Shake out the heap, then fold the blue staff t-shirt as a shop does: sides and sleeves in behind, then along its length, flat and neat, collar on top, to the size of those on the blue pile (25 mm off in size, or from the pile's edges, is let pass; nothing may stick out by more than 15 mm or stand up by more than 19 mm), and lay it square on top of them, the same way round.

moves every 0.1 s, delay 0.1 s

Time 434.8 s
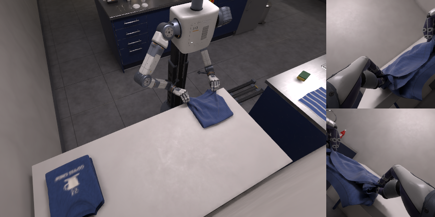C554 R553785476558565450549424458002t515535626i521551626m503553626r488549622l472550609e466718470 L608785503507565424493576564000t514462625i520449626m504450625r487452622l472450609e583720613

R501499499t500496499i499507499m501509500r500509500l500513500 L501498498499500499500t501507499i500487500m500488500r500489499l500489500e506500502
R501499499t500498499i500511500m500505500l500506500 Lt501503499i500490499m500495500r500497499l501496499e508500502
R501499500t500493499i500514498m500507500r500508500l500507500 L500498499t501508500i500488498m500492500r500493499l501495499
R501498500t500496500i500507500m500504500r500506500l500505500 Lt500504500i500495499m500496500r500495500l500495499e506500503
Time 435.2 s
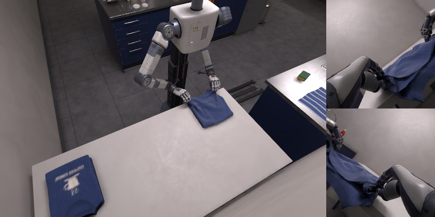C554 R553784476558565450549424458013t515533624i521561626m504561625r488559622l472562610e466718470 L608784502507564424494577564012t515466624i521440625m504440625r487441622l472439609e586720613

Rt500494500i500504500m500506500r500508500l500507500 L500498499t500507500i500495500m500493500r500492500l500492500
R500498499t500494501i500504501m500506500r500508500l500507500 L501498499t500506500i500496500m500494500r500494500l500492500
R500498500t500495500i500503500 L500497498t500506500i500495500m500495500r500495500l500494500
R500497500t500495500i500504500m500504500r500504500l500505500 L500497499t500505500i500495500m500496500r500496500l500495500
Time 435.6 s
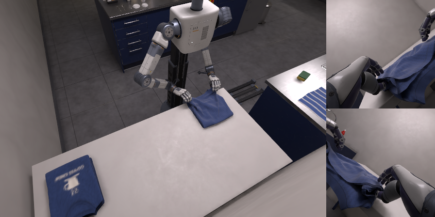C554 R554784476558565450549424458028t515526625i521569626m504568625r488569622l472571610e466718469 L608783502508564424494577564027t515474624i521432625m504432625r487432622l472430609e587720614

R498498501i500502500 L500497501r500497500
R497498503t500496500i500503500m500503500r500503500l500503500 L500498504t500503500i500497500m500497500r500497500l500497500
R494498506 L499498508
R492498508t501497500i500503500m500503500r500503500l500503500 L499498511t500503500i500497500m500497500r500497500l500497500e503494508
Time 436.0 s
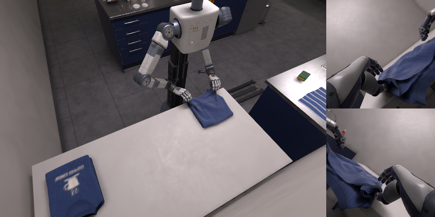C554 R553783476558565450549424458036t514521624i521572625m504572625r488573622l472575610e465717469 L608782503507564424494577564036t515478624i521428625m504428625r487428622l472425609e587720615

R489498509 L499497513e508492511
R488497511t500497500i500503500m500503500r500503500l500503500 L499497516t500503500i500497500m500497500r500497500l500497500e510491513
R487497512t500498500 L499497518e510490513
R488495511i500501500r500501500 L499496517e511489514
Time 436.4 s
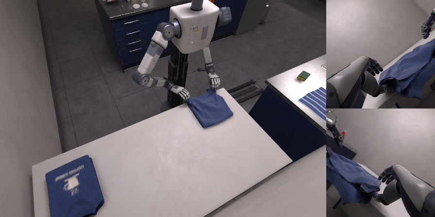C554 R548782480558565451549424458042t515518624i521575625m504575625r487576622l472578610e463716471 L607781509507564424494577564042t515481624i521424625m504425625r487424622l472422609e590717619

R494486506501501501500 L499486510503500500500e512486515
R500476501503500503500i500499500l500499500 L499476501505500500500t500499500r500503500l500503500e512483517
R505469496505500505500 L500469495507500500500t501500500i500501500m500501500r500501500l500501500e509483516
R507468493505500506500t500502500m500499500r500499500e488479487 L500469492508500501500t500499500i500499500m501500500r500502500l500503500
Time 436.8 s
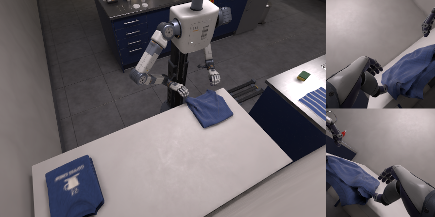C554 R546775482556568452551426456043t515518624i521576625m504576625r487577622l472578610e459713470 L607775512507568427494574567043t515482624i521424625m504424625r487425622l472423609e594711625

R509475491506501507500t500501500e493484488 L501476489509499501500t501495500i500502500m500501500r500503500l500503500
R511485489507502507500 L503485486510498501500t500500501i500499500m500499500r500499500l500499500
R515493484508503508500 L505493481512497502500t500501500i500501500m500501500
R518497478509504509500i500499500 L506497474513496502500r500498500
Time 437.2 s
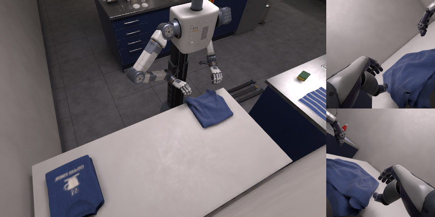C554 R550767479548577458557436449041t515519624i521575625m504575625r488576622l472578610e456707466 L608767507507577437491564577041t515480625i521424625m504424625r487426622l472424609e596708629

R522498472510505509500 L508499466514495502500
R524499468511505509500e516495481 L510499462514494502500t500499500i500499500m500499500
R527499464511505510500e521495477 L512498458514494502500t500499500i500501500m500501500
R529498460511505511500t500501500i500499500m500499500r500499500l500499500e526494475 L513498454515495503500l500501500e508541449
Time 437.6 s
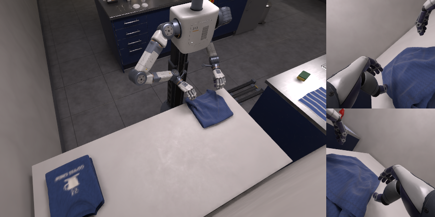C554 R558767468534588466561452437041t515519624i521574625m504575625r488576622l472578610e460705461 L611767494508588453483548586041t515481624i521424625m504425625r487425622l472423609e596717620

R529498460511506511500i500499500e527494476 L514499453515495503500m500501500e521541442
R529499460511506510500e529492476 L514500454515495503500i500499500r500501500e531536438
R528501460511505510500e531490476 L515501454515495503500t500495499i500501500m500501500e542531433
R526504460512504510500t500501500i500499500r500499500l500499500e531489477 L516504454514495503500t500500501i500499500m500499500e550522430
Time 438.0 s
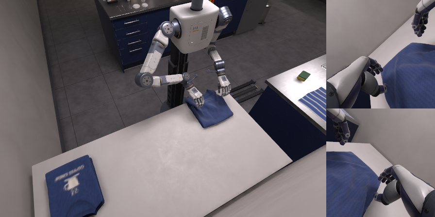C554 R570767452518596478561472426039t515520624i521573625m504574625r488575622l472577610e471702451 L617767476507596473475528593040t515480624i521425625m504426625r487425622l472423609e603733598

R526510459512504509500i501500500m500499500e532490480 L517509454514496503500t500497500i500502500m500501500e551513430
R525515460512504508500i500499500e533492483 L517514455514496504500t500501500r500501500l500501500e537507433
R520518468511504508500i500501500e530495487 L513518464513496504500t500501500e524501444
R513520478509504507500i499500500e525498492 L508520475511497503500e518498459
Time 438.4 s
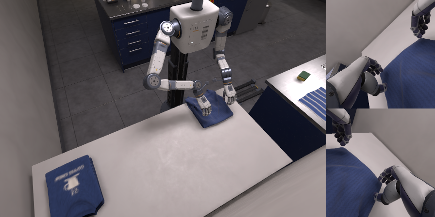C554 R580771437505600494560492420038t515520624i521573625m504573625r488574622l472576610e484698443 L624771459503600492469508595036t515478624i521427625m504427625r487426622l472424609e621740570

R506523488505502504500 L505522487e512498479
R502525495 L503524495502499501500
R500527499i501500500 L501527499
R500525500500500500500 L500525499
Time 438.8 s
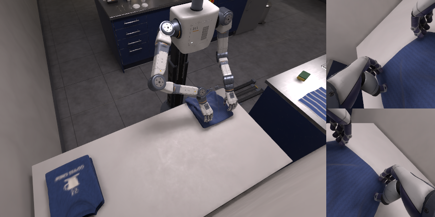C554 R583781432500600500558500419038t515520624i520573625m504573625r488574622l472576610e491700441 L626781454500600500466500594037t515479624i521427625m504427625r487427622l472424609e626740560

R500517500 L500517499
hold
hold
hold
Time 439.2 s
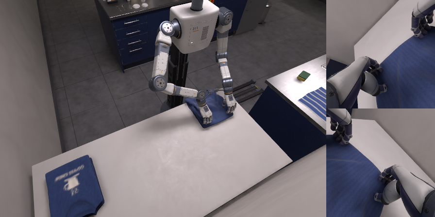C554 R583787432499600500558501419038t515520624i521573625m504573625r488574622l472576610e493703443 L626786454500600500466500594037t515480624i521427625m504427625r487427622l472424609e625740560

hold
hold
L500500500
R500503500 L500503500
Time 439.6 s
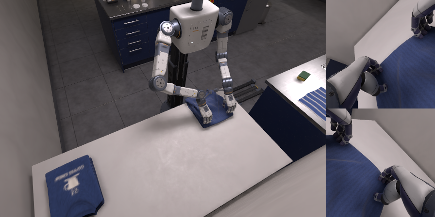C554 R583787433499600500558500419038t515520624i521573625m504573625r488574622l472576610e493703443 L626786454500600500466500594037t515480624i521427625m504427625r487427622l472424609e625740560

R500506500 L500506500
R500508500 L500508500
R500508500 L500508500
R500507500 L500507500
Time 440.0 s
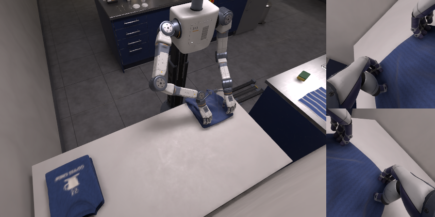C554 R583789432500600500558500419038t515520624i521573625m504573625r488574622l472576610e493704444 L626789454500600500466500594037t515480624i521427625m504427625r487427622l472424609e625740560

R500505500 L500504500
hold
R499502500 L500502500
R500502500 L500502500
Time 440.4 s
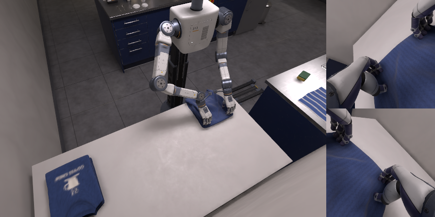C554 R583790433500600500558500419038t515520624i521573625m504573625r488574622l472576610e494705445 L626790454500600500466500594037t515480624i521427625m504427625r487427622l472424609e624740560

R500502499i499500500 L500502500
L500502500
R499502500 L500502501
R498502502r500500499 L499502503i500500501
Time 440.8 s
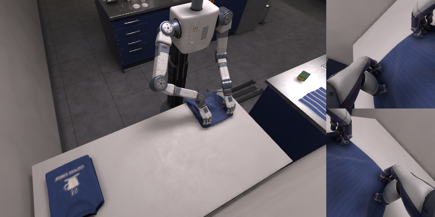C554 R583791432500600500558500419038t515520624i521573625m504573625r488573622l472576610e494705445 L626791454500600500466500594037t515480624i521427625m504427625r487427622l472424609e624740560

R497501505 L498502505
R497501507t499500500 L497501507
R496502509r500500501 L496501508m500499501
R495502510 L495502510i501500500
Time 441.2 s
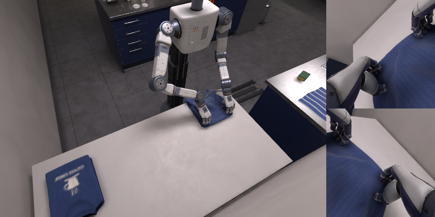C554 R582791434500600500558500419037t515521624i520573625m504573625r488573621l472576610e493706445 L625791456500600500466500594037t515479624i521427626m504427625r487427622l472424609e624740562

R494502511i501499500 L495502511
R494502512 L494502512
R494502513 L494502512i500501499
R494502513 L494502513
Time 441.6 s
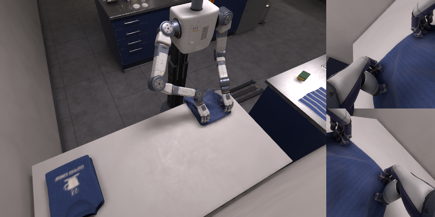C554 R580791438500600500558500419037t514521624i521573626m504573625r488573622l472576610e491707446 L623791460500600500466500594037t515479624i521426626m504426626r487427622l472424609e623740566

R493502514t501498501 L493502514t500502500m499500500
R493502515m500501500 L493502515
R492502516 L492502515
R492502516 L492502516
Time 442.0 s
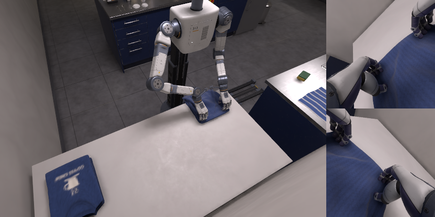C554 R577791444500600500558500419037t515521625i521573626m504573625r488573622l472576610e488708448 L620791465500600500466500594037t515479624i521427625m503427626r487427622l472424609e621740571

R492502517 L492502516m500501499
R492502516 L492502516
R492502517t500498499r500500499 L492502516t500502500
R492502517i499499499 L492502517m501500500
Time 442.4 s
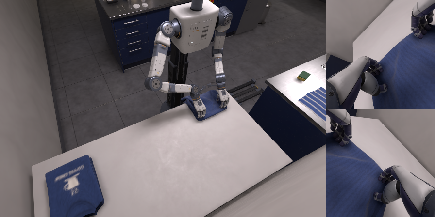C554 R574791450500600500558500419037t515521625i521573626m504573625r488573622l472576610e485710450 L617791471500600500466500594037t515479624i521427625m503427625r487427622l472424609e619740576

R492502517 L492502517
R492502517 L492502517i499500501
R491502517t500499500i500501500r500497501l500497500 L492502517m500500501
R491502517t500504500i500499500m500499500r500495501l500494500 L492502517
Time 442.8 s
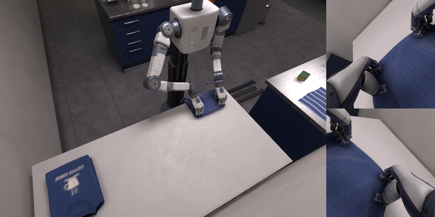C554 R571791456500600500558500418038t515520624i520573625m504573625r488573621l472576610e483711452 L614791478500600500466500594037t515479624i521427626m504427625r487427622l472424609e617738583

R492502517t501509499i500496500m500498500 L492502516
R492502516t501510499i500495500m500497500 L492502516t500502501
R492502515m500497500r500498500l500498500 L493503515m500499500
R493502515t500502500m500497500r500497500l500498500 L493502515
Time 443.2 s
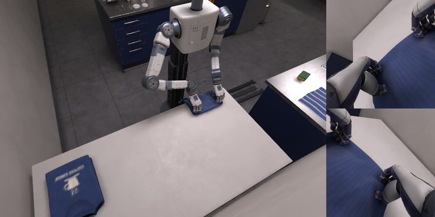C554 R568791462500600500558500419026t516529623i520569625m504571625r488569622l472570610e480713455 L611791484500600500466501594037t515479624i520427626m504427625r487427622l472424609e615737589

R493502515t500499501r500497500l500497500 L493502515
R493502514t499498501r500497500 L493503515t500503500i501500499
R493502513m500498500l500498500 L494502513
R494502512t500498500r500498499l500498500 L494502512
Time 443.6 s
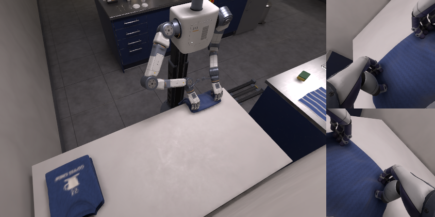C554 R565791468500600500558500419026t515528624i520568625m504570625r488566622l472567610e478714457 L608791490500600500466500594037t515479624i521427625m504427625r487427622l472424609e613735594

R494502512 L495502511
R495502511 L495502511
R495502509r500499500 L496502510
R495502508 L496502508
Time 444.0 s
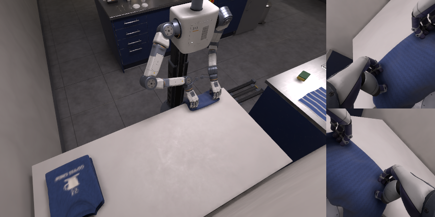C554 R563791472500600500558500419026t515527624i520568625m504569625r488564621l472566610e477715459 L606791494500600500466500594038t515480624i521427625m504427625r487427622l472424609e612733598

R496502507t500499500 L497502507
Rt500499501
R499502502 L499502502i500501501
Lm499500500
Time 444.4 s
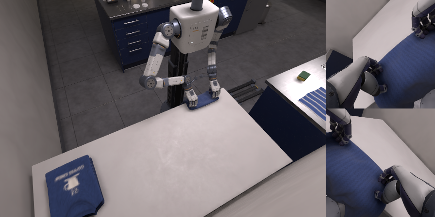C554 R562791474500600500558500419027t515527624i520568625m504569625r488564621l472566610e476716460 L605791496500600500466500594038t515480624i521427625m504427625r487427622l472424609e611732600

hold
hold
Rr500499500
Rl500499500 Lm500499501
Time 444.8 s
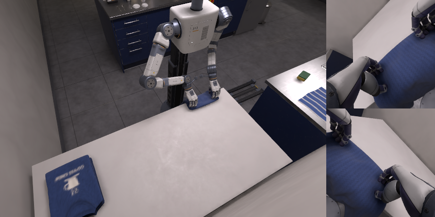C554 R562791474500600500558500419026t515527624i520568625m504569625r488564621l472566610e476716460 L605791496500600500466500594038t515480624i521428626m503427625r487427622l472424609e611732600

Li500499500
Lt501501501
hold
Lt501501500m501499500
Li500500499
hold
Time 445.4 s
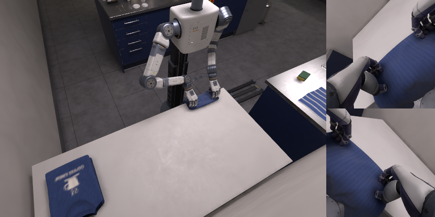C554 R562791474500600500558500419026t515527624i520568625m504569625r488563622l472565610e476716460 L605791496500600500466500594037t515479625i521427626m504427626r487427622l472424609e611732600

hold
hold
hold
Lt500501500
hold
Li500500501m499499500
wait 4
R500502500 L501502500
R501502498 L501502498
R502502496 L502502496m500500501
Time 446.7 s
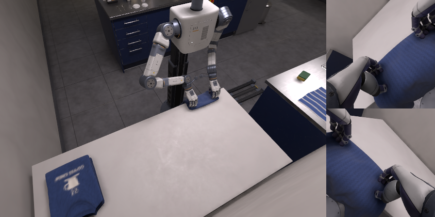C554 R562791474500600500558500419026t515527624i520568625m504569625r488563622l472565610e476716460 L605791496500600500466500594038t515480624i521427626m504427625r487427622l472424609e611732600

R502502495 L503502494
R503502493 L504502493
R504502491 L505502491
R504502490 L505502490m501498500r500499500
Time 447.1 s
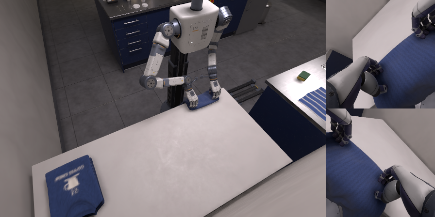C554 R563791472500600500558500419028t515525625i520567624m504568625r488563621l472565610e476716460 L606791494500600500466500594038t515481624i521428626m504428625r487427622l472424609e612733599

R504502489 L505502490t501499501i500498500
R505501489 L505502490
R505502489 L506501490t501498501
R505502488 L506502489t500497500i499497500m500498501
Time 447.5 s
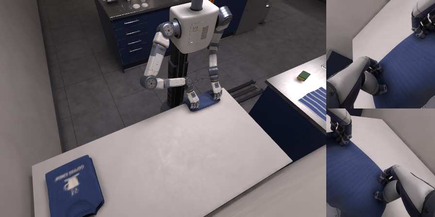C554 R564791469499600500558501419028t515524625i520567624m504568625r488563621l472565610e477715459 L607791490500600500466500594038t515481625i521428625m505428625r487427622l472424609e613735596

R505501488 L506502488m500497501
R505502487 L506502488t500498499
R506502487 L506502488i500498500m499498500
R506501487 L507501487
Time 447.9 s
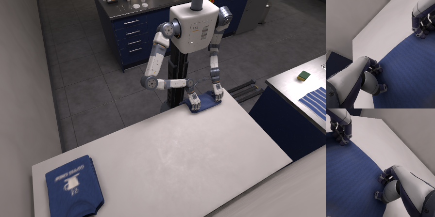C554 R566791465499600500558501419028t515524625i520567624m504568625r488563621l472565610e478714457 L610791487500600500466500594038t515479625i520427625m505427625r487426622l472424609e614736592

R506502487 L507502487i501499500
R506502486 L507502487
R507501486 L506501486
R507501486 L506501486
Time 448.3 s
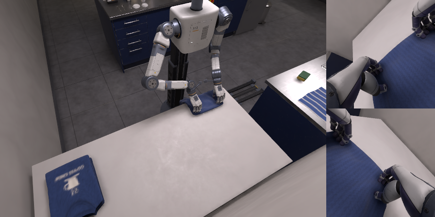C554 R569791460499600500558500419028t515524625i520567624m504568625r488563621l472565610e479714456 L612791482500600500466500594038t515479624i521427625m504427625r487426622l472424609e615737588

R506502486 L506502486
R506502486 L507502487m500499501
R506501486 L507502487
R507501486 L507502486
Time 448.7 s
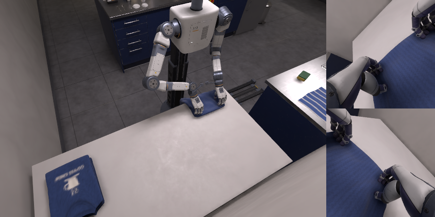C554 R571791455499600500558501419028t515524625i520567624m504568625r488563621l472565610e481713455 L614791477500600500466500594038t515479624i521427625m504427625r487426622l472424609e616739583

R507502486 L507501486i501499501
R507502486 L507502486t499499500
R506502486 L507502487t499499499
R506501486 L506502487i500499500
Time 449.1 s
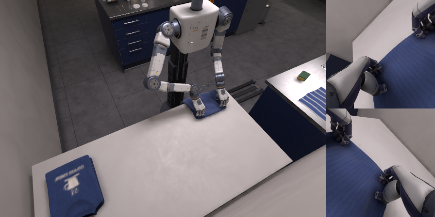C554 R574791450499600500558500419028t515524625i520567624m504568625r488563621l472565610e483713454 L617791472500600500466500594037t515479624i522427626m504427625r487426622l472424609e618739578

R506501487 L506502487
R506502487 L506501487
R506502488 L506501488
R505502488 L506502489
